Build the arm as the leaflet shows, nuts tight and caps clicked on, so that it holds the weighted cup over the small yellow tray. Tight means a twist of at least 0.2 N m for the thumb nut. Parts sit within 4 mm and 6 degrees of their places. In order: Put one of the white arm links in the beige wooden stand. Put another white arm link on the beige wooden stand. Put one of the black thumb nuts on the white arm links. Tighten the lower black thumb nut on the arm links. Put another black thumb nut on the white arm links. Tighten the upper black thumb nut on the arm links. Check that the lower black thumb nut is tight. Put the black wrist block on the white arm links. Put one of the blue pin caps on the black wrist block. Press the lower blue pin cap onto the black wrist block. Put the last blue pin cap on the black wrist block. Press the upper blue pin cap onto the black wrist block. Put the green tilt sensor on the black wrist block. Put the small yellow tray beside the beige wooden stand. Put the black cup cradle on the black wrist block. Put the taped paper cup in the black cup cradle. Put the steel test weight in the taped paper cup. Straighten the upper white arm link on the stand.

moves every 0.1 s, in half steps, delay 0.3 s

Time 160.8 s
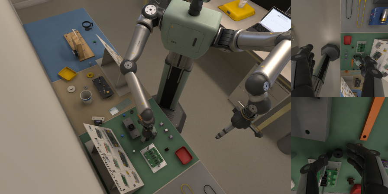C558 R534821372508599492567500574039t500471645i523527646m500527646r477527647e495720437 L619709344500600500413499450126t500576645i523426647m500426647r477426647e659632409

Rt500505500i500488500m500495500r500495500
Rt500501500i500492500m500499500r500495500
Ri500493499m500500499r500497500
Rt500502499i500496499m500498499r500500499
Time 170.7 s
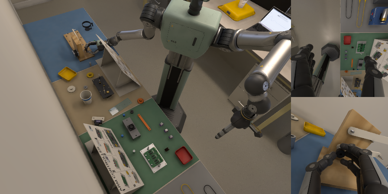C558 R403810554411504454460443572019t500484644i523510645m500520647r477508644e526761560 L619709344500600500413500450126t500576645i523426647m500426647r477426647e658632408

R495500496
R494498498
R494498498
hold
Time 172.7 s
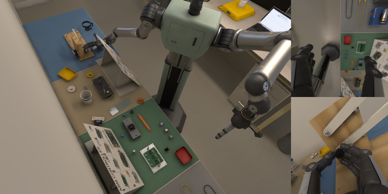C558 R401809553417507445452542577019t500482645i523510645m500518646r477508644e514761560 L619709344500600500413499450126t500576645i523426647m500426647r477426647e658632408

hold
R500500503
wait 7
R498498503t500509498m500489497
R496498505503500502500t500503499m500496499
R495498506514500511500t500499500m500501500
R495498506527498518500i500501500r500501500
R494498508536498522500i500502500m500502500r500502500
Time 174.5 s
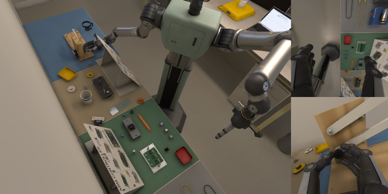C558 R400809553417507445447518583025t500477646i523511645m500520646r477509644e515760561 L619709344500600500413499450126t500576645i523426647m500426647r477426647e658632408

R495496506545498530500t500491498i500515501m500512500r500518502
R498496506545496530500t500488498i500515501m500513500r500517501
R498494506544496529500t500485498i500514501m500512500r500515501
R500492503544496529500t500490499r500511500
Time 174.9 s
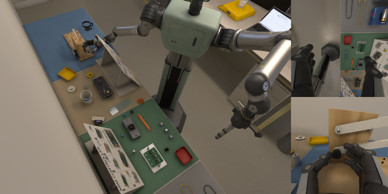C558 R400808554417507445445478581038t500471645i523521646m500527646r477519645e515758564 L619709344500600500413500450126t500576645i523426647m500426647r477426647e658632408

R502492501539498528500t500497501i500506500m500504500
R504496501520508523500m500501500r500503500
R506500499499518517500t500502501m500498500
hold
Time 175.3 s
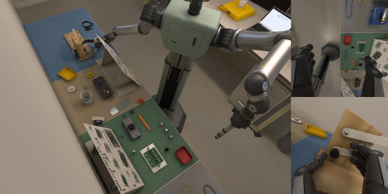C558 R399808555417507445450446568062t500459644i523535647m500539646r477535647e517756567 L619709344500600500413500450126t500576645i523426647m500426647r477426647e658632408

R502500501
hold
hold
hold
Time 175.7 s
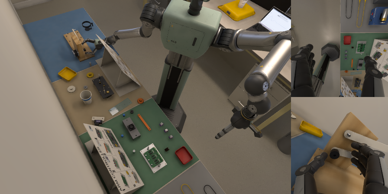C558 R399807555412500452463435567061t500460645i523538647m500538646r477538646e521759563 L619709344500600500413500450126t500576645i523426647m500426647r477426647e658632408

hold
R499490512500502500500
R495480519
R500476513
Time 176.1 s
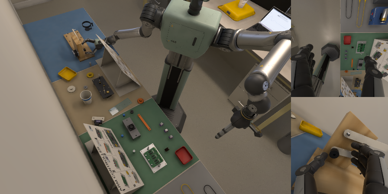C558 R399807555412500452463436567061t500460645i523538647m500538646r477538646e520759563 L619709344500600499413500450126t500576645i523426647m500426647r477426647e658632408

R502472504t500503500
R500470503499500502500t500506500
R497468508t500509500
R491470518t500511500
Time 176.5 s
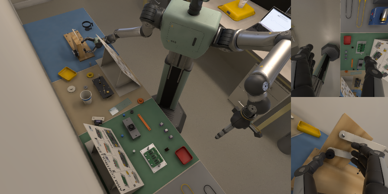C558 R399804557412501453463436567066t500455645i523538647m500538646r477538646e522759563 L619709344500600500413500450126t500576645i523426647m500426647r477426647e658632408

R486478527t500513500
R486500532t500515499
R487524530t500514499
R489536524
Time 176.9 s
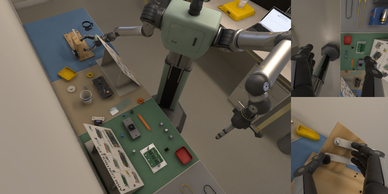C558 R398798557412500452463436568067t500453645i523538647m500538646r477538646e523758564 L620709344500600500413499450126t500576645i523426647m500426647r477426647e659632408

R492532514t500501500
R498524503t500497501
R504522495t500493501
R511520486t500492501
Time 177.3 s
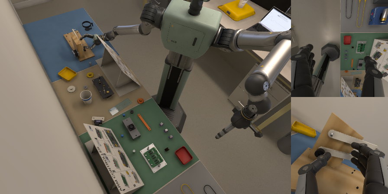C558 R396802563412500453464436568052t500469644i523538647m500538646r477538646e518756566 L619709345500600499413499450126t500576645i523426647m500426647r477426647e658632408

R513514480t500492500
R514496478t500491500
R512476481t500492500
R509468485t500494500
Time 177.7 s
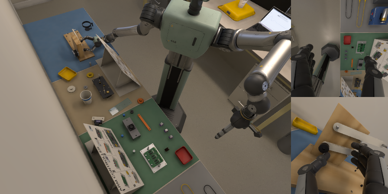C558 R396807562412500453464436568054t500467645i523538647m500538646r477538646e515757565 L619709344500600500413500450126t500576645i523426647m500426647r477426647e658632408

R505466486
R502468497t500504500
R498470509t500507501
R493476520t500509501
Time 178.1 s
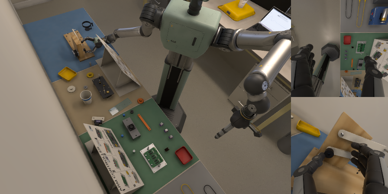C558 R399804557412500453464436567068t500453645i523538647m500538646r477538646e521758564 L619709344500600500413500450126t500576645i523426647m500426647r477426647e658632408

R488484526t500511500
R487502530500502500500t500512500
R487524530t500513500
R489538527t500510500
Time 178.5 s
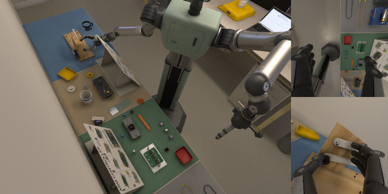C558 R398799557412500452463436568069t500452645i523538647m500538646r477538646e523758564 L619709344500600500413500450126t500576645i523426647m500426647r477426647e658632408

R488546529t500507499
R495542514t500499500
R501530498t500495500
R511520486t500494501
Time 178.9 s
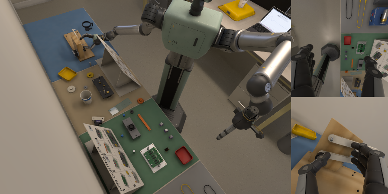C558 R396801562412499453464437569051t500469644i523538647m500538646r477538646e518757566 L620710344499600500413499450126t500576645i523426647m500426647r477426647e659632408

R516512479t500493501
R516496479t500492501
R512478481t500492500
R509466485t500494500
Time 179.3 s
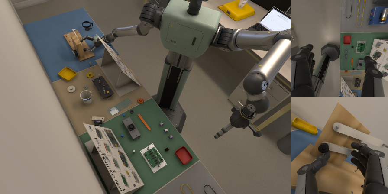C558 R396807561412500453464436568054t500466645i523538647m500538646r477538646e516757565 L618709345500600499413500450126t500576645i523426647m500426647r477426647e658632408

R506464489
R503468500t500504500
R498470509t500507500
R493476520t500509500
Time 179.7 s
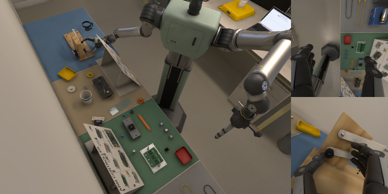C558 R398804557412500453464436567067t500453645i523538647m500538646r477538646e521759563 L619709344500600500413500450126t500576645i523426647m500426647r477426647e658632408

R486484527t500511499
R487502530t500512499
R488524531t500513499
R490536530t500510499
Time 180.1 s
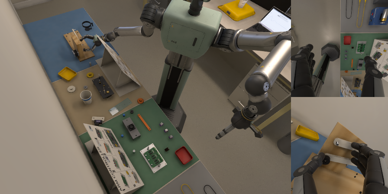C558 R398799557412500452463436568068t500452645i523538647m500538646r477538646e523758564 L619709344500600500413500450126t500576645i523426647m500426647r477426647e659632408

R488544531t500510500
R487552530
R490560525
R501546498t500495501
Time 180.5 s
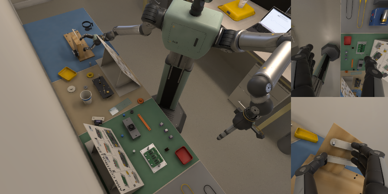C558 R397798558413497450462439570060t500460644i523538647m500538646r477538646e518757565 L621710343499600500413499450126t500576645i523426647m500426647r477426647e659632408

R510520480t500491501
R518492476t500492501
R519474482t500493501
R511474489t500495500
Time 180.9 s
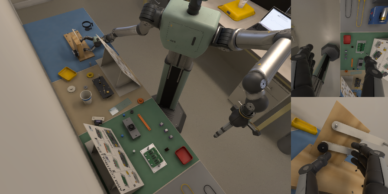C558 R395807562412500453463437569051t500470644i523538647m500538646r477538646e515757565 L617708345500600499413500450126t500576645i523426647m500426647r477426647e658632408

Rt500500499
Rt500505500
Rt500507500
Rt500509500
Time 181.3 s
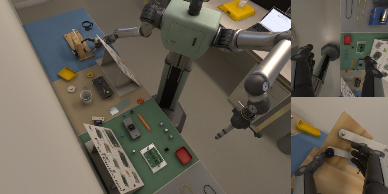C558 R398805557412500453464436567066t500454645i523538647m500538646r477538646e520759563 L619709344500600500413500450126t500576645i523426647m500426647r477426647e658632408

Rt500510500
Rt500512499
Rt500513499
Rt500514499
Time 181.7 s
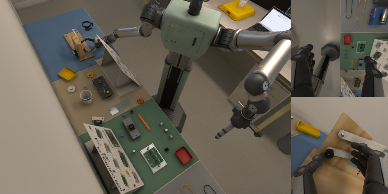C558 R398805557412500453464436568067t500454645i523538647m500538646r477538646e520758564 L619709344500600500413500450126t500576645i523426647m500426647r477426647e658632408

Rt500514499
R499490504t500515499
R500486503t500516499
R502482501t500516499
R500480503t500517499
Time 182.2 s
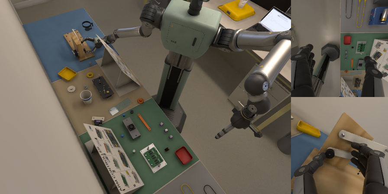C558 R398805557412500452463436568065t500455645i523538647m500538646r477538646e520758563 L619709344500600500413500450126t500576645i523426647m500426647r477426647e658632408

R498480506t500518498
R497482510t500518498
R495486514t500518498
R492490517
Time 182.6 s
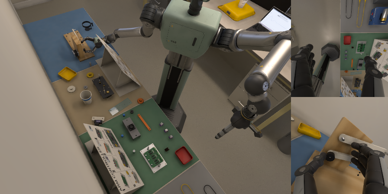C558 R399803556412500452463436568064t500457645i523538647m500538646r477538646e523759563 L619709344500600500413500450126t500576645i523426647m500426647r477426647e658632408

R493494520t500514498
R494498518t500505499
R495498514t500498500
R497494510t500491501
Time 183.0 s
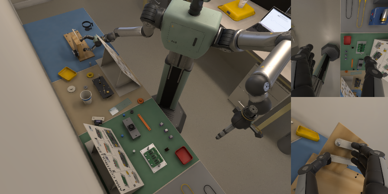C558 R398799557412499453464436568051t500470644i523538647m500538646r477538646e523758563 L619709344500600500413499450126t500576645i523426647m500426647r477426647e659632408

R498492509t500489501
R498492509t500490501
R498498509
R498506506t500495501
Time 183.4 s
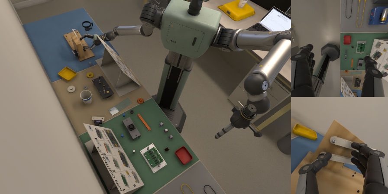C558 R397799559412500453464436568052t500469644i523538647m500538646r477538646e522758565 L619709344500600500413500450126t500576645i523426647m500426647r477426647e658632408

R498512506t500495501
R500516507
R498516506t500493501
R498516506t500491500
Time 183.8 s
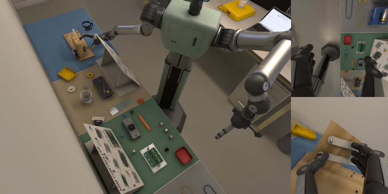C558 R396798560412499453464436568057t500464644i523538647m500538646r477538646e521757565 L619709344500600500413500450126t500576645i523426647m500426647r477426647e658632408

R498518503
R499518502t500489500
R500516500t500488501
R500514500t500487501
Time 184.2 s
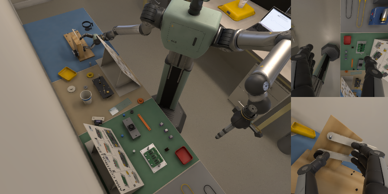C558 R396800562412499453464436568055t500465645i523538647m500538646r477538646e519757566 L619709344500600500413499450126t500576645i523426647m500426647r477426647e658632408

R501516498t500486501
R505514494t500486500
R505514491t500486500
R506512489
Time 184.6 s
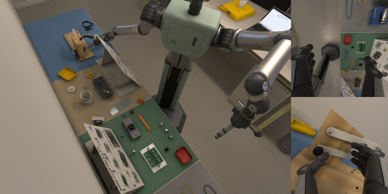C558 R395803563412500453464436568057t500464645i523538647m500538646r477538646e516756566 L619709344500600500413500450126t500576645i523426647m500426647r477426647e658632408

R507510488
R507506488
R507506488t500497500
R506504492t500501500
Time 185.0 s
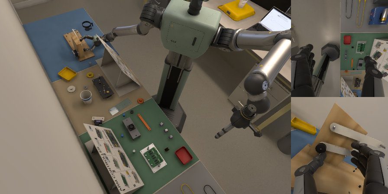C558 R395806563412500453464436568065t500455645i523538647m500538646r477538646e515757566 L619709345500600499413500450126t500576645i523426647m500426647r477426647e658632408

R506506495t500507500
R506506495t500509500
R506500495t500508500
R504492495
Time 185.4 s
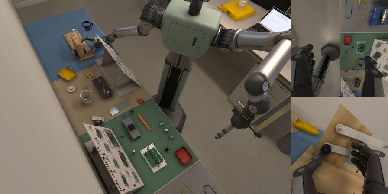C558 R396807560412500453464436568069t500451645i523538647m500538646r477538646e516757564 L619709344500600500413500450126t500576645i523426647m500426647r477426647e658632408

R504488495
R505488496t500502500
R505486496
R504484495t500504500
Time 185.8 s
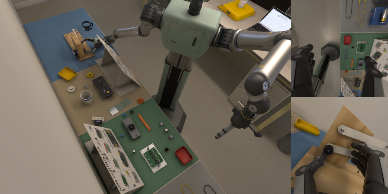C558 R397807559412500453464436568062t500458645i523538647m500538646r477538646e517758564 L619709344500600500413500450126t500576645i523426647m500426647r477426647e658632408

R504482495t500506500
R504480495
R502482497t500510499
R503482500t500511499
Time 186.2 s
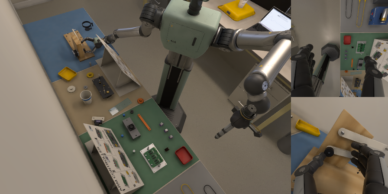C558 R398806558412500453464436568065t500455645i523538647m500538646r477538646e520758564 L619709344500600500413500450126t500576645i523426647m500426647r477426647e658632408

R500484503t500513499
R497484508t500513499
R497486510t500514499
R496486512t500515499
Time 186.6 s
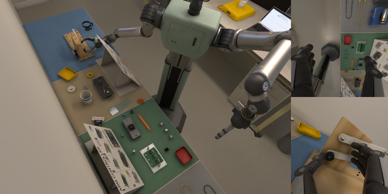C558 R399803556412500452463436568066t500455645i523538647m500538646r477538646e522759563 L619709344500600500413500450126t500576645i523426647m500426647r477426647e658632408

R495490514t500515499
R494494518t500514498
R494498518
R495500516t500505499
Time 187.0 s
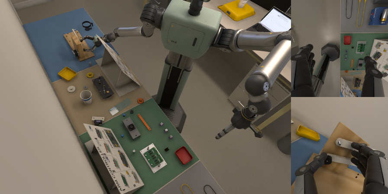C558 R398799556412499452463437568061t500460645i523538647m500538646r477538646e523759563 L619709344500600500413499450126t500576645i523426647m500426647r477426647e659632408

R496498512t500500501
R497494510t500493501
R500498507t500491501
R500504507t500491501
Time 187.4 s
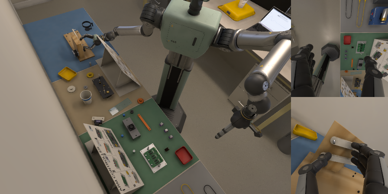C558 R397799559412500453464436568050t500470643i523538647m500538646r477538646e523758565 L619709344500600500413499450126t500576645i523426647m500426647r477426647e658632408

R500508507
R500512507
R500516507t500494501
R498516506t500493501
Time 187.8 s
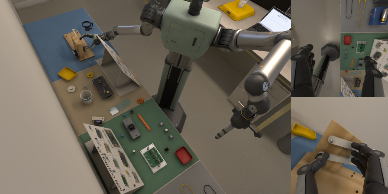C558 R396798560412499453464436568056t500465644i523538647m500538646r477538646e521757565 L619709344500600500413500450126t500576645i523426647m500426647r477426647e658632408

R499516504t500491501
R499516502t500490501
R499516502t500489500
R499516502t500488500
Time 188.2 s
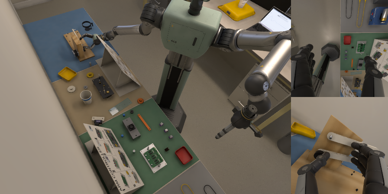C558 R396800562412499453464436568055t500466645i523538647m500538646r477538646e519757566 L619709344500600500413499450126t500576645i523426647m500426647r477426647e658632408

Rt500487500
R502508497t500487500
Rt500487500
Rt500487501
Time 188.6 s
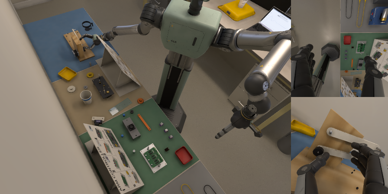C558 R395803563412499453464436568056t500464644i523538647m500538646r477538646e516756566 L619709344500600500413500450126t500576645i523426647m500426647r477426647e658632408

hold
Rt500488501
R506500492
R502500501
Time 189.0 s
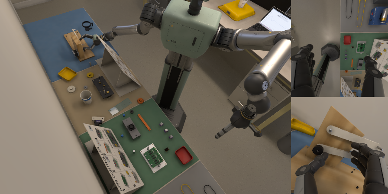C558 R395803564412500453465436568059t500461645i523538647m500538646r477538646e516756566 L619709345500600499413500450126t500576645i523426647m500426647r477426647e658632408

R496498515t500489500
R493496520
R495496516t500500499
R503512502t500507500
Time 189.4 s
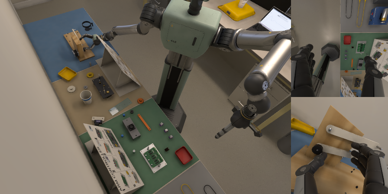C558 R394803564412500453464436568064t500456645i523538647m500538646r477538646e515756566 L619709344500600499413500450126t500576645i523426647m500426647r477426647e658632408

R510532487t500509500
R516538472
R521528463
R523508460
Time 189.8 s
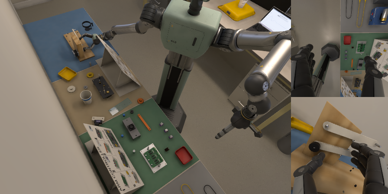C558 R393804566412500453464436568067t500453645i523538647m500538646r477538646e512755567 L619709344500600500413500450126t500576645i523426647m500426647r477426647e658632408

R525484461
R518478476502494497500
R508486493506484489500
R500494503506484489500
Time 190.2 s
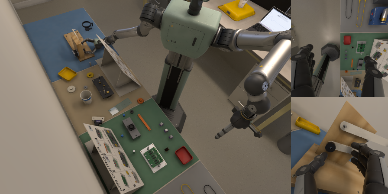C558 R398809558412500453464436568061t500459645i523538647m500538646r477538646e516758564 L619709344500600500413500450126t500576645i523426647m500426647r477426647e658632408

hold
R500502500
hold
hold
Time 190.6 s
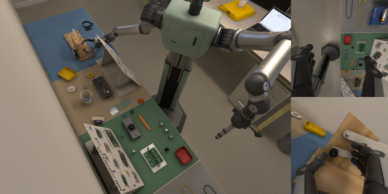C558 R399807556416507446455436562061t500460645i523538647m500538646r477538646e518756567 L619709344500600500413499450126t500576645i523426647m500426647r477426647e658632408

R503498502
hold
R502498504
hold
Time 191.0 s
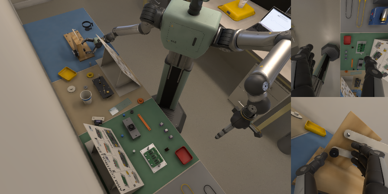C558 R399807555416507446455436562061t500460645i523538647m500538646r477538646e518756567 L619709344500600500413500450126t500576645i523426647m500426647r477426647e658632408

hold
hold
R501500498500498500500t500504500i500496500m500496500r500496500
R502502497t500505500i500495500m500495500r500495500
R501502498t500505500i500495500m500495500r500495500
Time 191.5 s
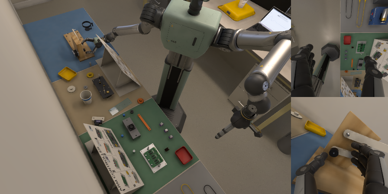C558 R399807556416507446455436562061t500460645i523538647m500538646r477538646e518755567 L619709344500600500413500450126t500576645i523426647m500426647r477426647e658632408

R501502498t500505500i500495500m500495500r500495500
R501500498t500505500i500495500m500495500r500495500
R504502498t500505500i500495500m500495500r500495500
R504502498t500505500i500495500m500495500r500495500
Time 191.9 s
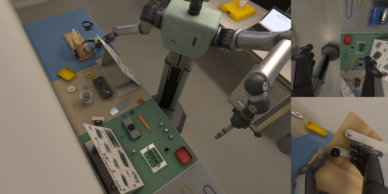C558 R399808555417507445454436562052t500464645i523533647m500534647r477533647e518755567 L619709344500600500413500450126t500576645i523426647m500426647r477426647e658632408

R504502498t500506500i500495500m500495500r500495500
Rt500506500i500495500m500495500r500495500
R503502500t500506500i500495500m500495500r500495500
R504502498t500506500i500495500m500495500r500495500
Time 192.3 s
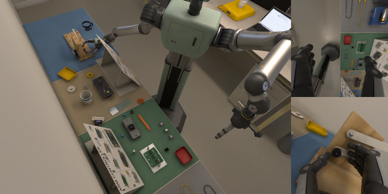C558 R400808554417507445454436562043t500468645i523529647m500529647r477529647e518756567 L619709344500600500413500450126t500576645i523426647m500426647r477426647e658632408

R502502497t500506500i500495500m500495500r500495500
R500500497t500506500i500495500m500495500r500495500
R500500497t500501500i500495500m500495500r500495500
Ri500495500m500495500r500495500
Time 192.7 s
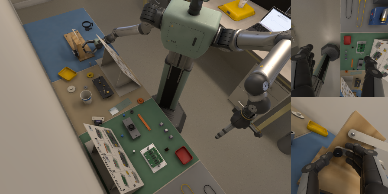C558 R400809554417507445454436562030t500475645i523522647m500522647r477522647e518756567 L619709344500600500413500450126t500576645i523426647m500426647r477426647e658632408

R500500500i500495500m500495500r500495500
Ri500495500m500499500r500495500
Ri500495500r500495500
R503500500i500495500m500501500r500495500
